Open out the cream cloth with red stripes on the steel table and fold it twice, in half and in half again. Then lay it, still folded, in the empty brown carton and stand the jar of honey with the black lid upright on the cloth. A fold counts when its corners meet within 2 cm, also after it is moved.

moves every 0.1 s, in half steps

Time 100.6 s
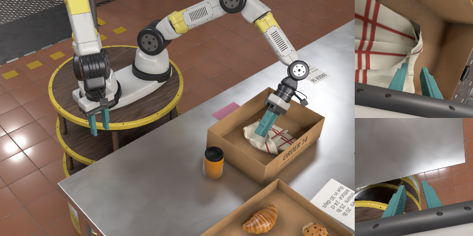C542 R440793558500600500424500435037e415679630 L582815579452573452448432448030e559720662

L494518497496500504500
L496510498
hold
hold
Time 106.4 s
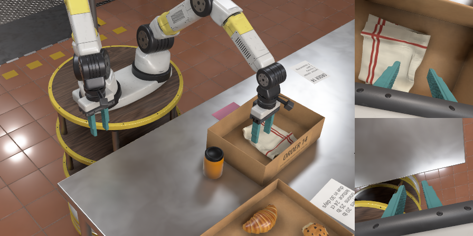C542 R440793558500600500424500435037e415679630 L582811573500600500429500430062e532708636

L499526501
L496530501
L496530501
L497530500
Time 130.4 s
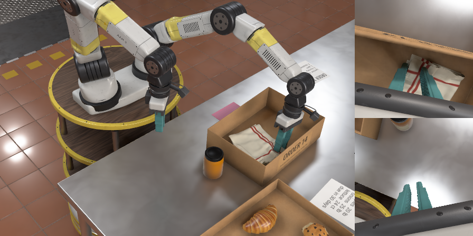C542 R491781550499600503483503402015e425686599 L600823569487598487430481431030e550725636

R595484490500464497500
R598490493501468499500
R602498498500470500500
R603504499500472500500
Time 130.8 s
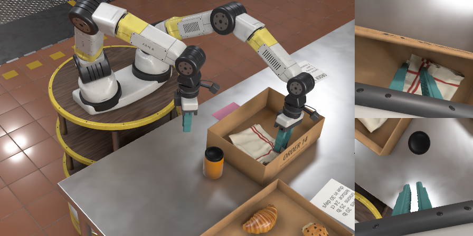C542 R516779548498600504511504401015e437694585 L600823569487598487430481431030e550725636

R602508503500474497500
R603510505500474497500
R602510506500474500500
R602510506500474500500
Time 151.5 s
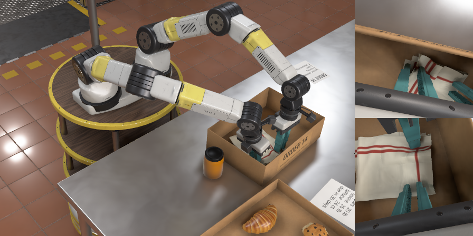C542 R577823556521595525567504426014e478741562 L600824570494600494429492430018e546724633

L505500509
L505500509
L503500506
hold
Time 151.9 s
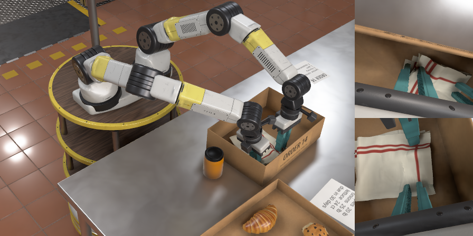C542 R577823556521595525567504426015e478741562 L601824571495600495429492430018e546724633

hold
hold
L500500503506500495500
L498498504512500489500
L498498504513500488500
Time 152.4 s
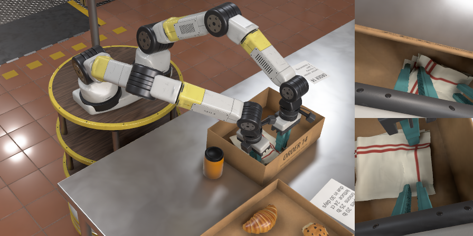C542 R577823556521595525567504426014e478741562 L602823571500600500429500430018e544724631

L500498506510500488500
L501498507
L501498510503500497500
L501500510
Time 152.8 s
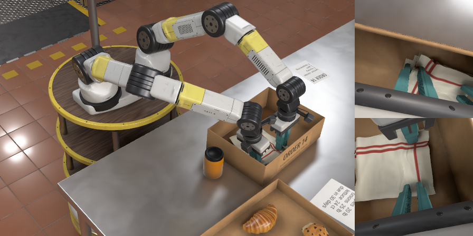C542 R577823556521595525567504426014e478741562 L602823572504600503429505430018e542723629

L500500508
hold
hold
hold
hold
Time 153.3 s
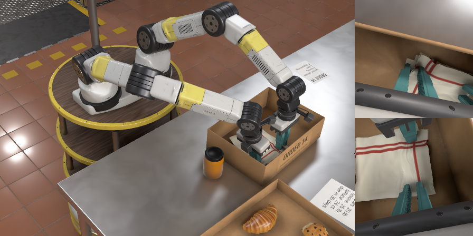C542 R577823556521595525567504426015e478741562 L602823573504600504429505430018e542722629

R496484507499500499500 L497498500488500511500
R495466515 L496496498478500523500
R497462535497500497500 L497494500474500527500
R495468554497500500500 L497496497472500526500
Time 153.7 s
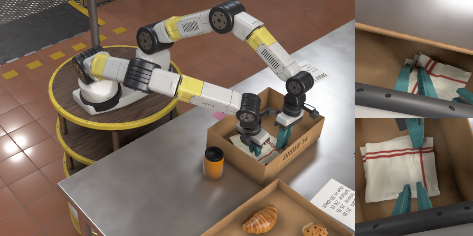C542 R576818560522595523567502426015e476736563 L602823573490599491430487430018e548723636

R495478565497498503500 L499496499474500525500
R499490569497496503500 L497496500475500526500
R502502572496494501500 L499496501475500526500
R505508569496494501500 L499496501475500523500
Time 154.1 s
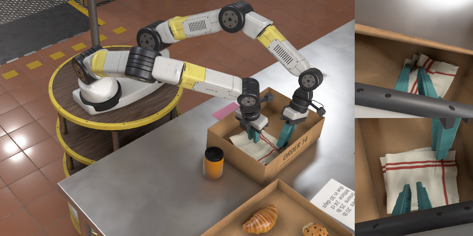C542 R577816574520596521569501428015e477729568 L602822572472592473435461435018e558728645

R505514558 L499496501480500519500
R504520543499498501500 L499498501484500515500
R501522524 L499500501491500508500
R500520511 L496500501
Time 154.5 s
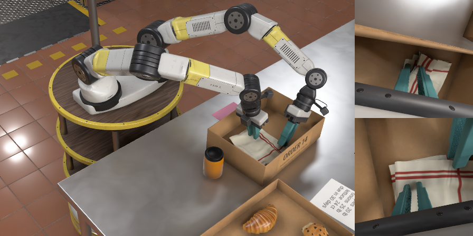C542 R578821584519596520571501429015e480728571 L603821573462584462440446441018e563733650

R498516504 L496500501499500501500
R498510504
R499504501
R497500500
hold
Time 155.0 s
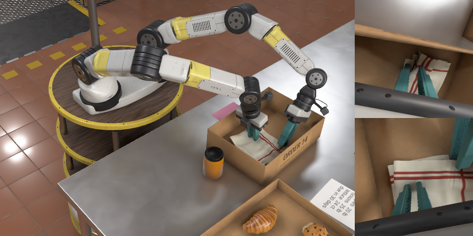C542 R578823585519596520571501429015e481730571 L603821573461584461440445441018e563733650

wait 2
R494500500
R490500501
R486500500
R486500500
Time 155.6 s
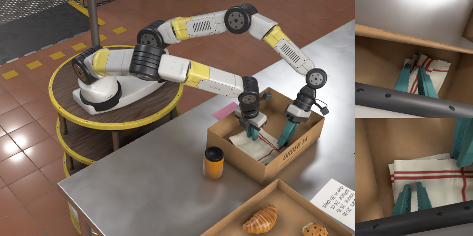C542 R577823585519596520571501429015e480729571 L603821573461584461440445441018e563733650

R486500500
R486500500
R486500500
hold
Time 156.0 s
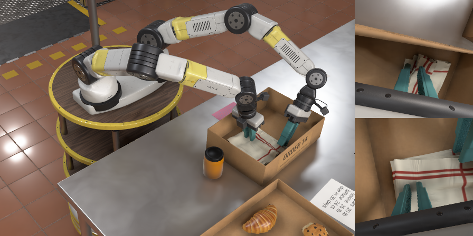C542 R575823585519596520571501429015e478727570 L603821573461584461440445441018e563733650

hold
hold
L496496504
L493490507
L488492511
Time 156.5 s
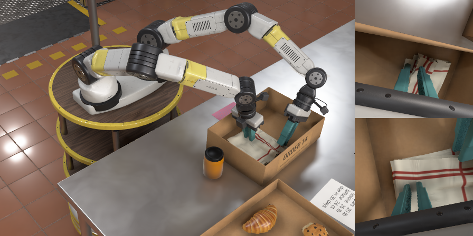C542 R574823585519596520571501429015e478727570 L602821573461584461440445441018e563732651

L483496514
R497500500 L487502509
L494506505
hold
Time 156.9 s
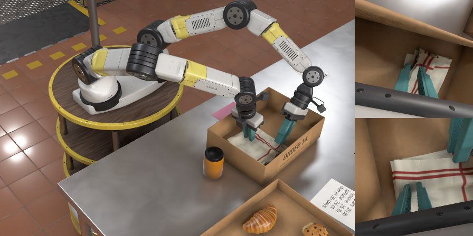C542 R574823584519596520571501429015e478727570 L600821575461584461440445441018e562730653

L496502501
L494502497
L495500494
L495500491
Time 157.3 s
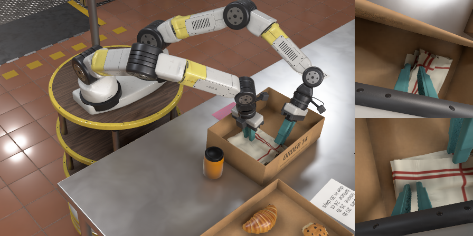C542 R574823584519596520571501429015e478727570 L600821575462584461440446441018e562730652

L495502489
L495500489
L495500489
hold
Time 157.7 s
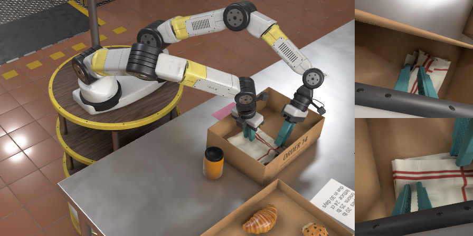C542 R574823584519596520571501429015e478728570 L600821573461584462440446441018e562731651

hold
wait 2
L497496500
L500490503
L505482509506500495500
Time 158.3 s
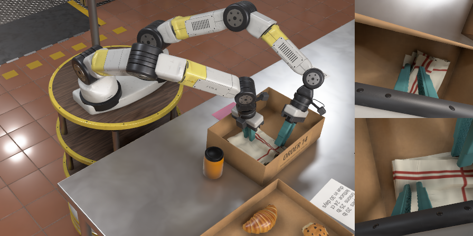C542 R574823584519596520571501429015e478727570 L600821572461584462440446441018e562731651

L512478516512500489500
L514478520513500485500
L514484520513500485500
L508490512510500490500
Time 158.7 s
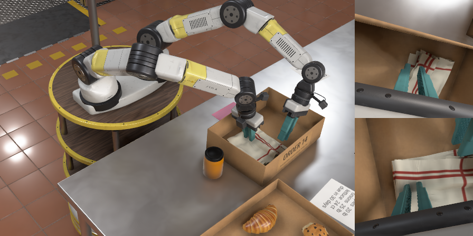C542 R574823584519596520571501429015e478727570 L603817576469590468436455437018e558726649

hold
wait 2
L496498501
hold
R494490497 L500500500503500497500
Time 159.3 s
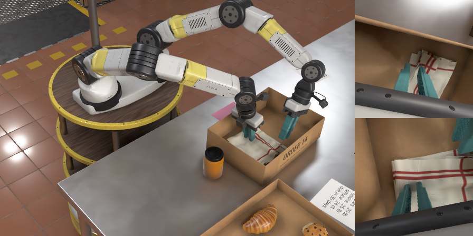C542 R574823584519596520571501429015e478727570 L604817577471591471435459436018e558726649

R489470494e490496495 L504502496507500493500
R483458485499500501500e485490495 L506502492512500486500
R474462475496500504500 L505502487519500479500
R467472468494500505500 L502502487521500478500
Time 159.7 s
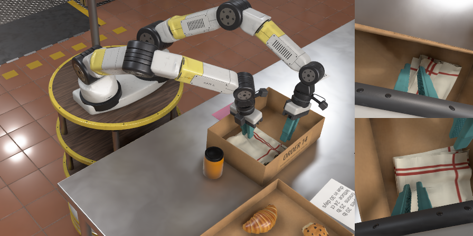C542 R571816581518597519571501429015e474724569 L606817575480596480432472433018e554725643

R463482463494500505500 L499502487519500479500
R468490472496500504500 L499500493513500485500
R483494488497500503500 L497500497507500493500
R496498498
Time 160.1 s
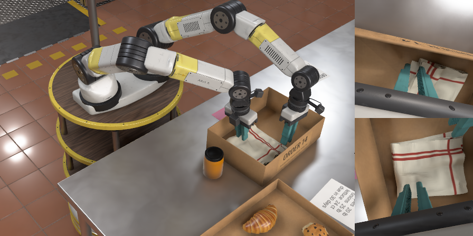C542 R566814575515598516571501429015e471721569 L606818573490599490430486431018e550724637

hold
hold
hold
L497508503502500496500
L494518503504500493500
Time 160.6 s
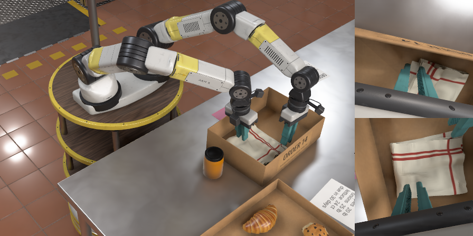C542 R566814575514598515571501429015e471721569 L606819573491599491429487430018e549724637

L492518500
L492512497
L492510497
L492510497
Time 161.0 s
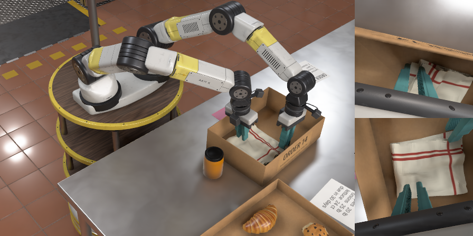C542 R566814575514598515571501429015e471721569 L605822573493599492429490430018e549724635

L493510498
L496510501
L499502501
hold
hold
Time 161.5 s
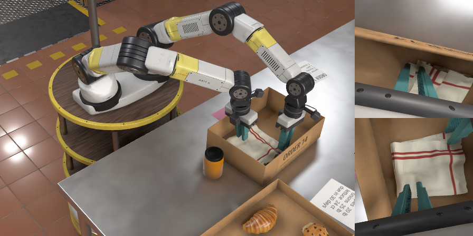C542 R566814575514598515571501429015e471721569 L604824572493599492429489430018e549725635

L499502501497498503500
L499502501496498504500
L499502501497500503500
hold
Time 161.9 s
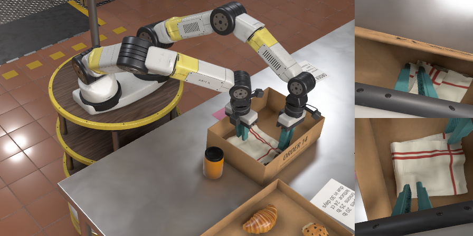C542 R566814575514598515571501429015e471721569 L604824572491599490430486430018e550725636

hold
L497502503500500500493
L497502503499500501500
hold
L499502501499500501504
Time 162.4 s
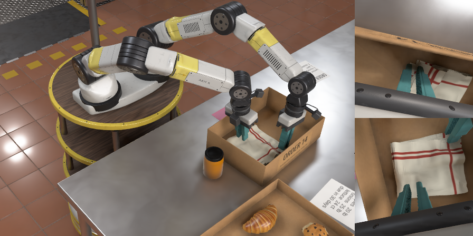C542 R566814575514598515571501429015e471721569 L604824572490599489430485430012e550725636

hold
hold
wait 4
L499502501499500501500
L499502501497500503500
